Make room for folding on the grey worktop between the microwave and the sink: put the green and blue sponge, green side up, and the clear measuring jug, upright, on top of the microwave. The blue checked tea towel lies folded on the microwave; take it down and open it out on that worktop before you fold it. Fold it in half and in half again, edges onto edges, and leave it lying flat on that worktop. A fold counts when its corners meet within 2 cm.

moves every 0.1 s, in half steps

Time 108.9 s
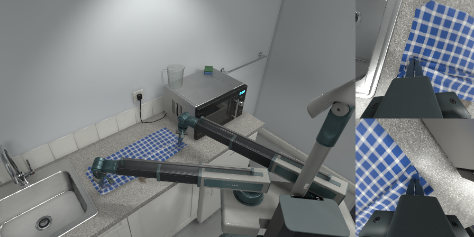C539 R507804551490599513599512489002e535741528 L391802463481595524547487587003e429741445

hold
R502494499503500501500 L502494499501500502500
L502494499
hold
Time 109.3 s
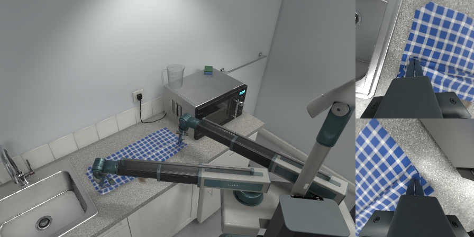C539 R507803551487597518598515489002e536741526 L391801463480595526547486587003e430741444

hold
hold
L500494500
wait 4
R502498499 L502496499
R502500499 L502500499
R502502499 L502502499
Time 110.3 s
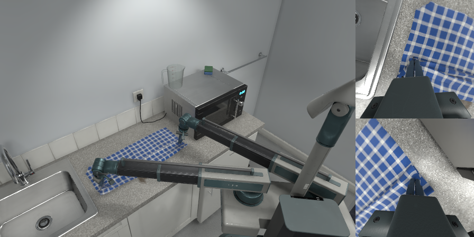C539 R507803551487598518598515489002e536742526 L391802463480595526547486587003e429742444

R500502500
L502498499
R502498499
R502496499 L502494499
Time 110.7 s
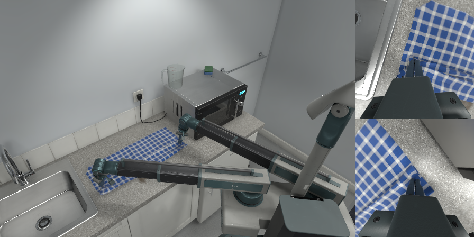C539 R507804551487597518598515489002e536743526 L391802463480595526547486587003e429743444

hold
hold
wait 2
R500496500 L500496500
R496496506 L496496506
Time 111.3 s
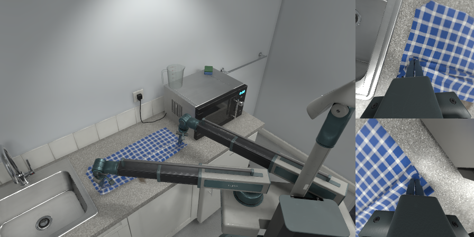C539 R507804551487598518598515489002e536743526 L391802463480595526547486587003e429743444

R493496513 L491496513
R488498520 L486496521
R483496524 L483496524
R481496525 L481494525
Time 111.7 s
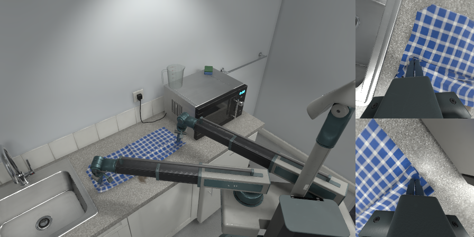C539 R504804555487598518598515489002e533743529 L388802467480595526547486587003e426743448

R482496527 L481494525
R485496523 L484494522
R489496517 L489494517
R496496509
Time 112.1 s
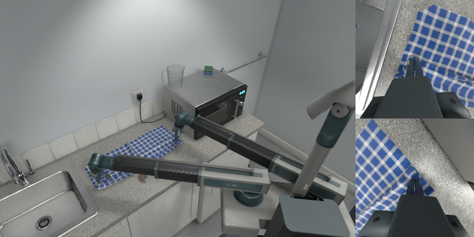C539 R500804559487598518598515489002e529743533 L384802472480595526547486587003e423743452

hold
R502496504
L500496500
L500494500
R504494500505500504500 L503492496504500503500
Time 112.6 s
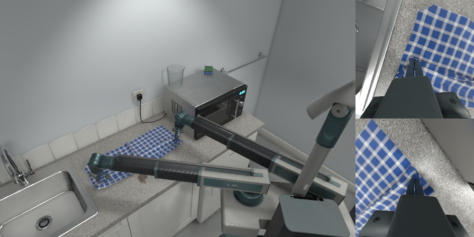C539 R500804559487598518598515489002e529743534 L384802472480595526547486587003e422743453

R507490496510500506500 L507490492505500504500
R511484490515500512500 L511486486508500507500
R512478485520500517500 L513480482514500511500
R519472477523500518500 L520476474514500511500
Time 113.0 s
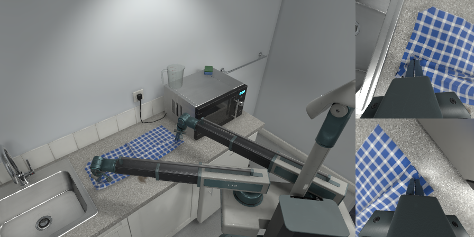C539 R502802558479594527597524491002e536743526 L386801470475591532548483586003e427743447

R525472469522500516500 L527478464514500511500
R535476455517500511500 L535480453511500508500
R543482444511500508500 L543486440507500505500
R550490436 L552490431
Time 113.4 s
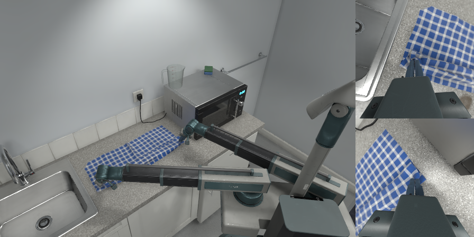C539 R509798548470587539594534495002e549743510 L393798460470587539549479585003e438743434

R555496432 L557494426
R552498431499500498500 L556498429497500499500
R550500434496500497500 L553500432496500497500
R547504442494500496500 L549504437494500496500
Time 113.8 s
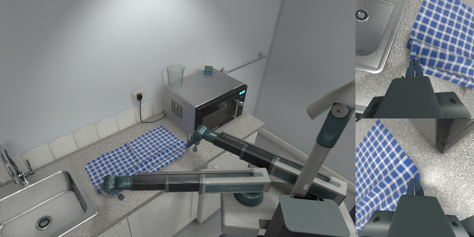C539 R520798533471588538594534495002e560743496 L406798444470587538549479585003e450743421

R544506446493500495500 L544504442493500495500
R541508448492500493500 L543506447492500493500
R539508449489500492500 L542508445489500492500
R538510451489500492500 L539508449489500492500
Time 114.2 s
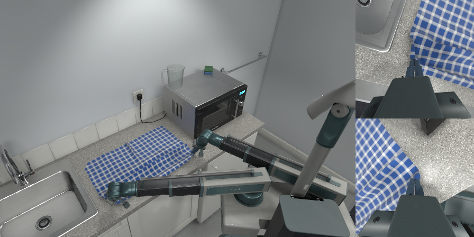C539 R529800522475591533595529493002e567743488 L415800432475591533548483586003e456743414

R537510454488500490500 L538508451487500491500
R532512461486500489500 L533510459486500489500
R527510468485500488500 L527508466485500488500
R520508478487500491500 L519506477487500491500
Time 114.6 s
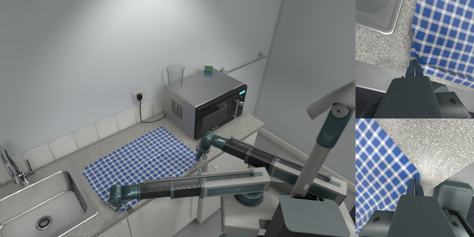C539 R536803513483596523597520490002e569743486 L422803422482596524547487587003e459743411

R513504486490500494500 L512502485490500494500
R508502494 L507500492
R504498498499500498500
hold
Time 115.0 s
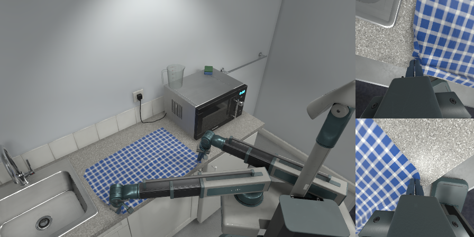C539 R538804511485597519598517490002e569743486 L424804420485597519547490588003e458743411

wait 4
R501498502
hold
hold
hold
R496498506 L496496505
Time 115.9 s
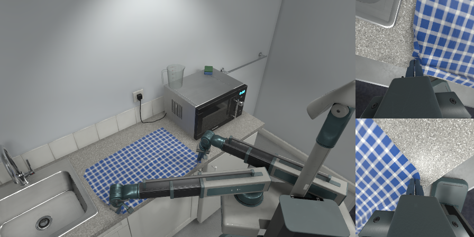C539 R537804512486597519598517490002e568743487 L423804420485597519547490588003e458743411

R492498511 L491496509500500500504
R488498515 L486496512
R488498515 L486496512500498500522
R492498511 L490496507
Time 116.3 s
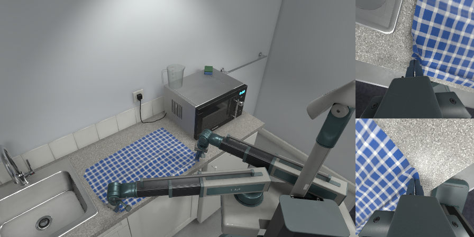C539 R535804514486597519598517490002e566743489 L421804423485597520546489588003e455743413

R498498505 L496496502500496500540
L500496500500496500536
L503496501500496500525
hold
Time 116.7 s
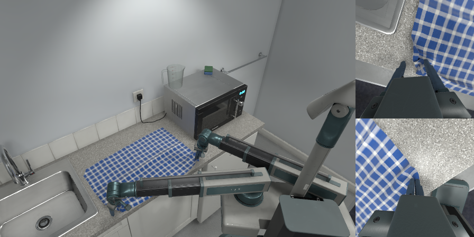C539 R534804515486597519598517490002e565743490 L420804423485597519544489589050e455743414

L502496499
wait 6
L503496501
hold
hold
hold
L500492500507500505500
L501484502514500511500
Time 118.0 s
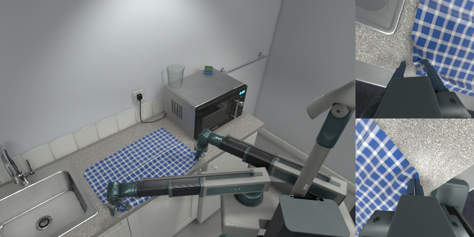C539 R534804515486597519598517490002e565743490 L420803423483596521544488589050e456743413

L502476504522500516500
L504470507525500519490
L515472521520502517500
L528478537513504512480
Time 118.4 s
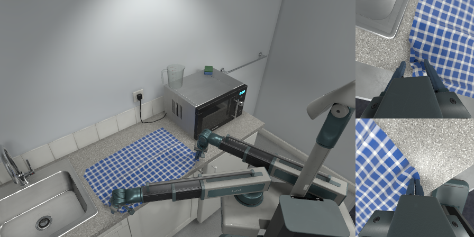C539 R534804515486597519598517490002e565743490 L420799424473590535546480587050e464743407

L536486544505504506500
L534494541499504503500
L522496525
hold
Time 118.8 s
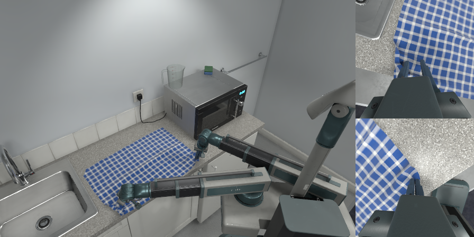C539 R534804515486597519598517490002e565743490 L427798434470588538549480585030e471743413

hold
hold
hold
hold
L507498496496508502493
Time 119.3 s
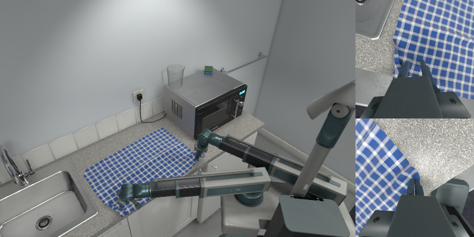C539 R534804515486597519598517490002e565743490 L427798434470588538549480585030e471743413

L513500491491516505482
L519502484487522505500
L524506481482528505476
L524506481482530505500
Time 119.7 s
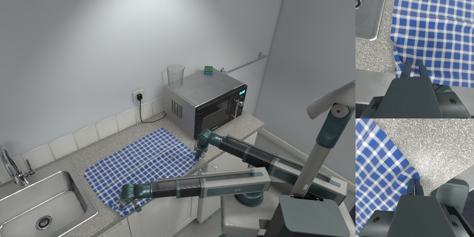C539 R534804515486597519598517490002e565743490 L430799431473590535560488579020e473743412

L520506483481528503487
L513508486481522498500
L508508494483516493500
L503508496482512491500
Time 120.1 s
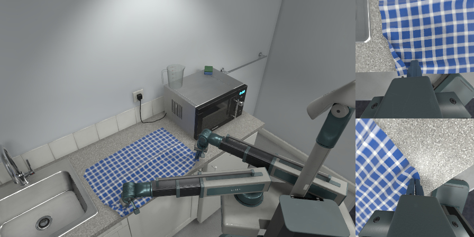C539 R534804515486597519598517490002e565743490 L434802428479594527575498567000e472743414

L501508497482508491500
L501504497487506491500
L498500496490504494500
L490498489
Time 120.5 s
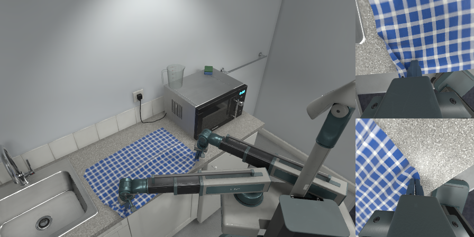C539 R534804515486597519598517490002e565743490 L433804427487598517579500562000e467743419

L482496482
L475494477500502500500
L468494473
L467494474
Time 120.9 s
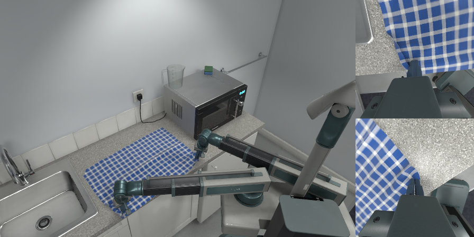C539 R534804515486597519598517490002e565743490 L429804423487598516579500561000e461743415

L468494473
L468494472
L468494472
L468494473500498500500
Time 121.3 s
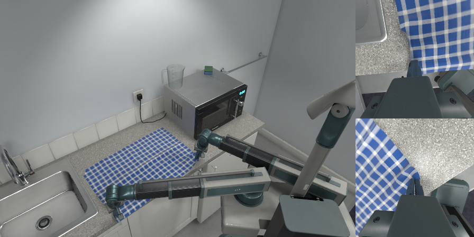C539 R534804515486597519598517490002e565743490 L421804417487598517579500561000e454743409

L469494475501496502500
L474492480501490506500
L482490487499482512500
L487486493502476517500
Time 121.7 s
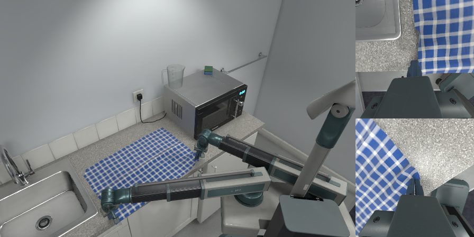C539 R534804515486597519598517490002e565743490 L414804412482597516574503567000e451743406

L490482498504472521510
L493482499505468518507
L496484502502468513510
L500488504500466509500
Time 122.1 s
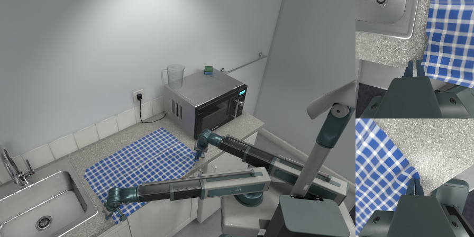C539 R534804515486597519598517490002e565743490 L412802412466593512556510582005e459743408

L505492504500464504513
L507492505499462503500
L505492506499462503507
L505490506500464504500
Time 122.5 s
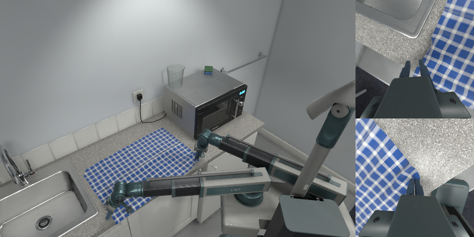C539 R534804515486597519598517490002e565743490 L413801413461592503534511594024e463743415

L505490506498464505507
L506488508499464507500
L507488505501466506505
L506490504501470506500
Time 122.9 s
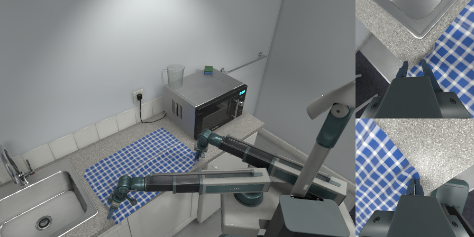C539 R534804515486597519598517490002e565743490 L414800415458590490503512599037e466743422

L505490504501478506500
hold
L502494499500496500500
hold
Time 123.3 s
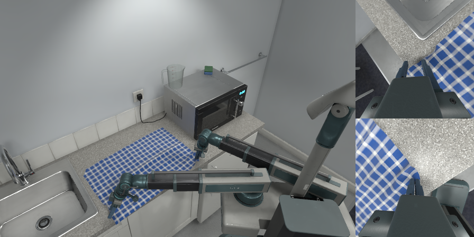C539 R534804515486597519598517490002e565743490 L414799415457589486492512599037e467743424

hold
R500496500500502500509 L503494501500502500500
R500496500498504501527
hold
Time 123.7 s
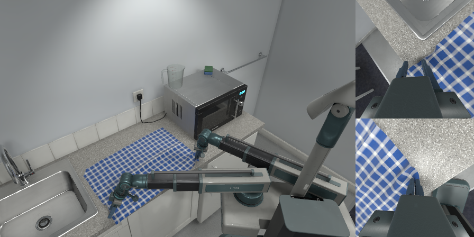C539 R534804515486597519598517488002e565743490 L414799415457589486493512599037e467743424

R503498501500504500534
hold
hold
hold
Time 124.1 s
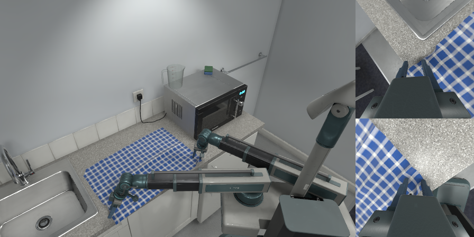C539 R534804515486597519598517486036e565743490 L414799415457589486493512599037e467743424

hold
hold
R502492499 L502492499
R502480499e500484500 L502480499e498484501
R502470499e500472500 L503468501e498472501
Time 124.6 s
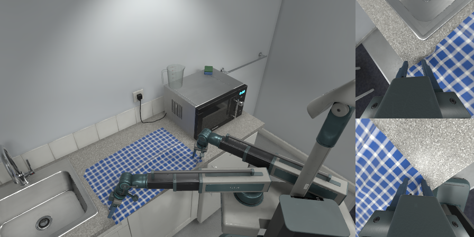C539 R534803515486597519598517486036e565741490 L414798415457589486493512599037e467741424

R502468499e501472502 L503466501e498472501
R503478501e500482500 L502478499e498482501
R503492501
hold
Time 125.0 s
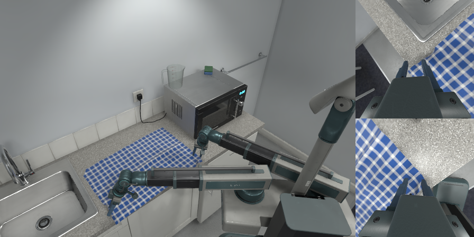C539 R534798515486597519598517486036e565737490 L414793415457589486493512599037e467737424

R502498499
hold
hold
R502498499498506501500 L502498499502496499500
R504498498496512500500 L505502497506492495500
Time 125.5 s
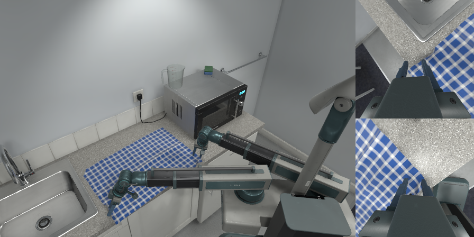C539 R534798515486597519597517485036e565737490 L414793415457589486492511599037e467737424

R505500497493518499500 L508506494509486491500
R507500496489526501500 L512510489513480486500
R509502495488530499500 L513512486514476484500
R510502493487532497500 L513512486516474483500
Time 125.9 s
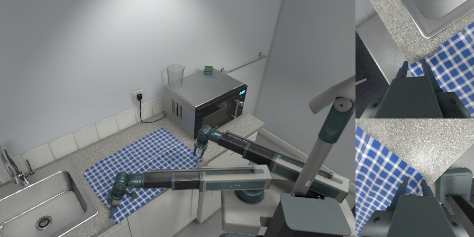C539 R535799514490598514593515466036e563737492 L416796413468594489479504598037e462737421

R508500494487534497500 L513510486515472481500
R508500494489536497500 L515508486513472482500
R510500493489534497500 L515506486511474481500
R510500493489534497500 L514504488511472481500
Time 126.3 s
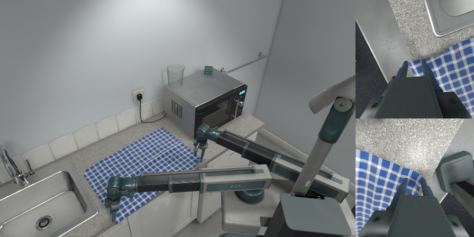C539 R537800513495600508581508442036e562737495 L419799410483598494459498591037e455737416

R509498495489534497500 L514502488511472481500
R509498495491532496500 L514500488509474482500
R507498496493526495500 L511498490505480484500
R505498497495518496500 L507496492503486489500
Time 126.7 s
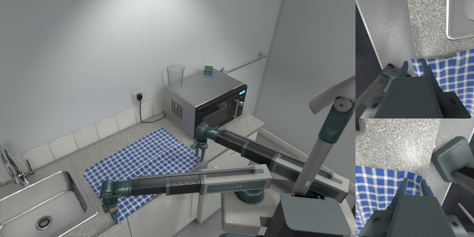C539 R538800512500600501565501424036e560737497 L421800408497600499442499581037e449737411

R504496500497510499500 L504496495504492494500
hold
R502496499500500500500
hold
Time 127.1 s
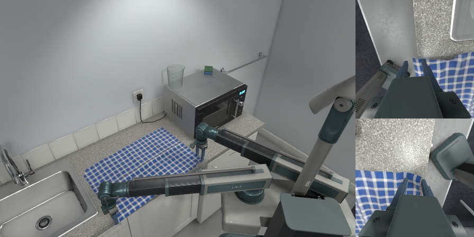C539 R539800512500600500562500421036e560737498 L422800407500600500439500579037e447737410

hold
R505496497 L503496501
R507496492 L505496502
R506496490 L505496502
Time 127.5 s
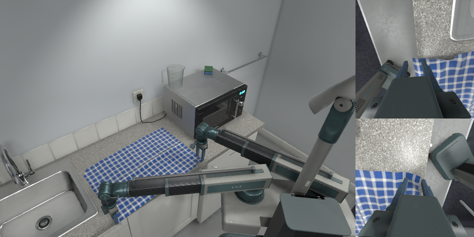C539 R539800511501600500562500421036e560737497 L422800407500600500439500579037e448737410

R506496490 L505496502
R506496495 L504496503
hold
hold
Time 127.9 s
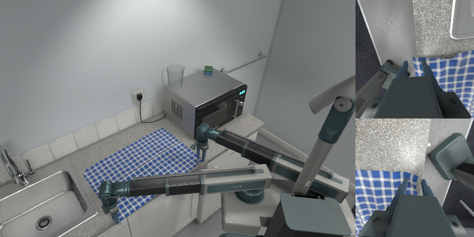C539 R540800509501600500562500421036e561737496 L423800408500600500439500579037e448737411

R502498499
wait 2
L502498499
R502500499
R502502499 L502502499
R503504501 L503502501
R503502501 L503502501
